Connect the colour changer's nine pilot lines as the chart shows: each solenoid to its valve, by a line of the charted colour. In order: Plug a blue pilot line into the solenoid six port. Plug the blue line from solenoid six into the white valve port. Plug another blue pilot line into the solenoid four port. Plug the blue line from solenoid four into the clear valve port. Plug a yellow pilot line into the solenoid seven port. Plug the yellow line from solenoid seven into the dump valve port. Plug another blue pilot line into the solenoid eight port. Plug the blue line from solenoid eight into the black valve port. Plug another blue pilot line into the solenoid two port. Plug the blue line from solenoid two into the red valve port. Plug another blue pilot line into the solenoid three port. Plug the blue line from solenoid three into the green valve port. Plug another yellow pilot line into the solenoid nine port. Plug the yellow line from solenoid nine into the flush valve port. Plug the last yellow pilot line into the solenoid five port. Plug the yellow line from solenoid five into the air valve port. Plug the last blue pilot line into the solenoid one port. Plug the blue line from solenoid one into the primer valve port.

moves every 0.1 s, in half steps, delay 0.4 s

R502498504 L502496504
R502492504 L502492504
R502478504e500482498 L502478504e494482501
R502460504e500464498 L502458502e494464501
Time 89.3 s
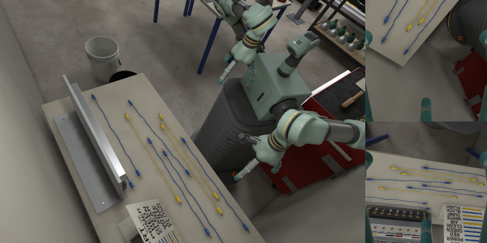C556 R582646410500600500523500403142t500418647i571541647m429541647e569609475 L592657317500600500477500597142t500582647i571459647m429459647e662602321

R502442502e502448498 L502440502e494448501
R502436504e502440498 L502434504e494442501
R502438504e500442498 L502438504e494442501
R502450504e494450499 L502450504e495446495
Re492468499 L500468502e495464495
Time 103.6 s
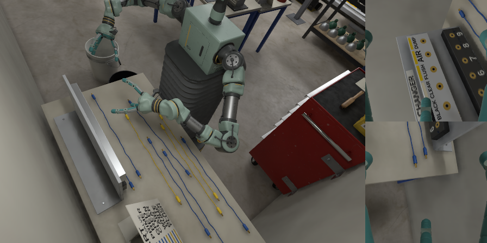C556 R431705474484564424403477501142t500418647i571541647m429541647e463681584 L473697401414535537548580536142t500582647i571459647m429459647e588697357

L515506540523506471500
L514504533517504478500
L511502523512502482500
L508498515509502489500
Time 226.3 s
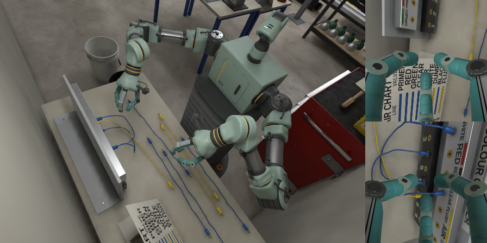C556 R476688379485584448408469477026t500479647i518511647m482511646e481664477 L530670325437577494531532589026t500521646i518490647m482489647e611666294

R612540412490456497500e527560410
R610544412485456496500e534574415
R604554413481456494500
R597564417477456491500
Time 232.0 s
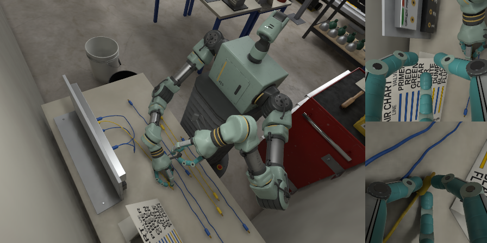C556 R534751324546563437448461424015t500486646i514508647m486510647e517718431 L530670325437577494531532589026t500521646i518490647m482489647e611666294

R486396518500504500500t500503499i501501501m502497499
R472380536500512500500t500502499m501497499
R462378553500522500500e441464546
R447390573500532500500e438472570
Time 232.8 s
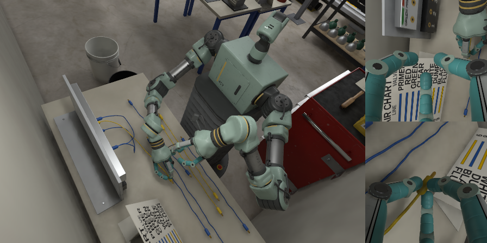C556 R529731329541563434443461428011t500486646i509505644m487509646e506711438 L530670325437577495531532589026t500521646i518490647m482489647e611666294

R423452608502550500500
R419456609502552500500
R417460611502552500500
R417462611500552500500i500500499
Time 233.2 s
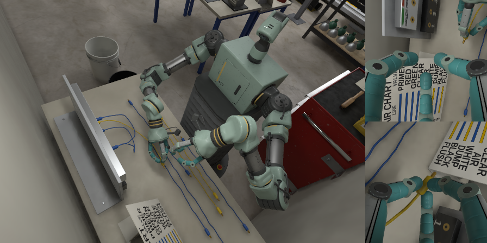C556 R519720342525564427429462441011t500486646i509505644m487509646e500709450 L530670325437577495531532589026t500521646i518490647m482489647e611666294

R417464611500552500500
R417466609502552500500e489474588
R417468609502552500500e491470586
R419466607502552500500e492464582
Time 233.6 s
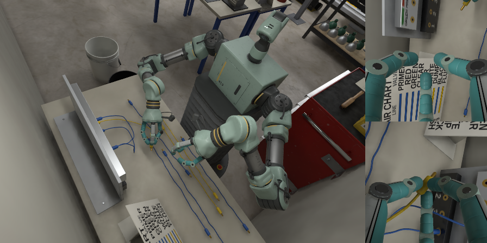C556 R506713359504565424415462463011t500486646i509505645m487508647e494705467 L530670325437577495531532589026t500521646i518490647m482489647e611666294

R419466607502552500500e494460579
R419466607502552500500e497458577
R419468609502552500500e501460574
R415470607502552500500
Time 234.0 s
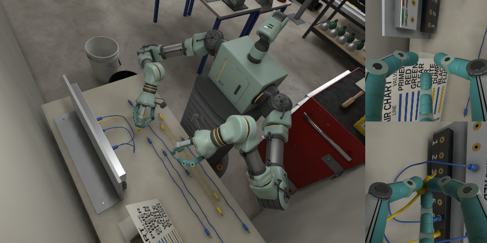C556 R490708379480565427408463491011t500486646i509505644m487508647e492699486 L530670325437577495531532589026t500521646i518490647m482489647e611667294

R410472606502552500500
R402474601502550500500
R395480596502548500500
R385492583502542500500
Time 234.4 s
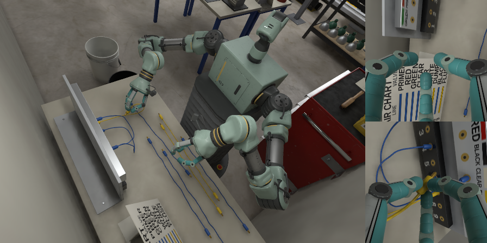C556 R476703396461566436409463517011t500486646i509505644m487508647e492693498 L530670326437577494531532589026t500521646i518490647m482489647e611666294

R379504565502536500500
R381520533500524500500
R392530503500516500500
R415528482
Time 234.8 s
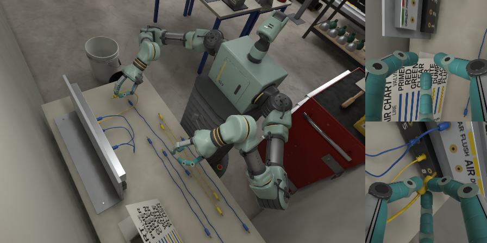C556 R462700410447567448415463538011t500486646i509505644m487508647e492688506 L530670326437577494531532589026t500521646i518490647m482489647e611666294

R440522473
R467510480t500504498i499499500m504496498
R486504488m503497498
hold
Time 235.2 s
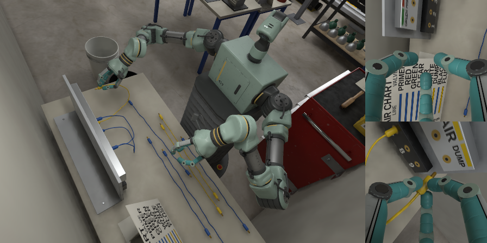C556 R443702418440567457422463551011t500486646i509505644m487508647e493688507 L530670326437577494531532589026t500521646i518490647m482489647e611666294

Rt500503499
Rt500502499i501500500m503496498
hold
hold
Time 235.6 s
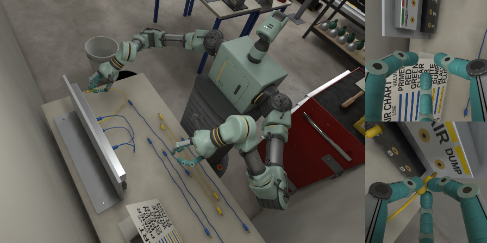C556 R435705415439567458423463553010t500487646i509505644m487508647e492690502 L530670325437577494531532589026t500521646i518490647m482489647e611666294

hold
R504496500
hold
hold
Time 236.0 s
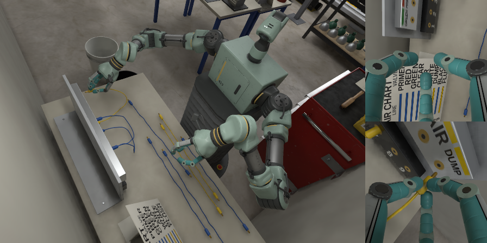C556 R435705414439567458423463553010t500487646i509505644m487508646e492690502 L530670326437577494531532589026t500521646i518490647m482489647e611666294

R504498500
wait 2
R500496496504500498500
R495496495505500493500
R493496491507500489500
R493496493509498489500
R493496493507498489500
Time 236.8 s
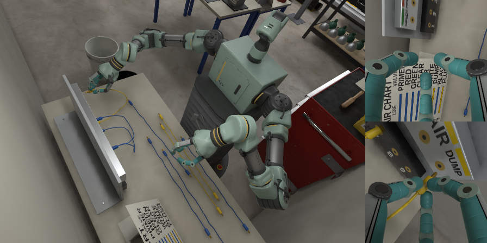C556 R435705414439567458423463553010t500486646i509505644m487508646e492690501 L530670326437577494531532589026t500521646i518490647m482489647e611666294

R495496495507498491500
R498496496
R500496500502500498500
hold
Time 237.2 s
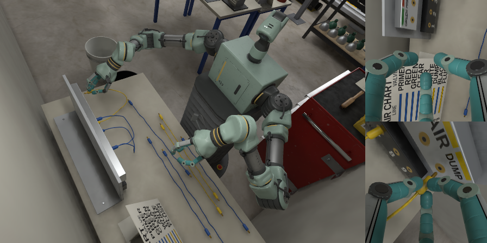C556 R434705413443572461421465550010t500486646i509505644m487508646e490688497 L530670326437577494531532589026t500521646i518490647m482489647e611666294

hold
hold
hold
R498498496
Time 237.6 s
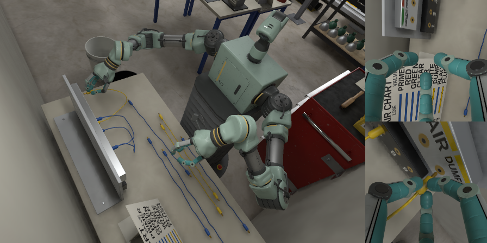C556 R433705412445574462420467550010t500486646i509505644m487508646e489687496 L530670326437577494531532589026t500521646i518490647m482489647e611666294

R493498495
R491498493
R491500495
Rt500503499m503497498
R496500499
hold
R498500500
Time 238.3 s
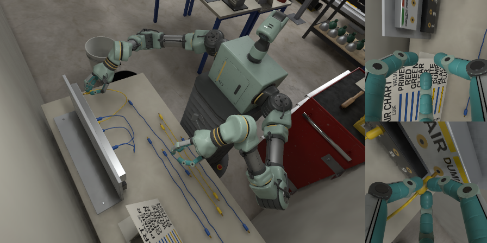C556 R432705412445574462420467550010t500486646i509505644m487508646e489688495 L530670326437577494531532589026t500521646i518490647m482489647e611666294

R500498500
hold
hold
hold
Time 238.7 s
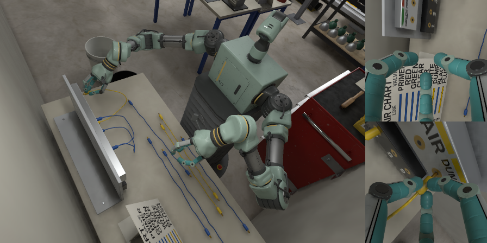C556 R431706411445574462420467550010t500487646i509505644m487508646e489688494 L530670326437577494531532589026t500521646i518490647m482489647e611666294

hold
R500496500
hold
R498496498
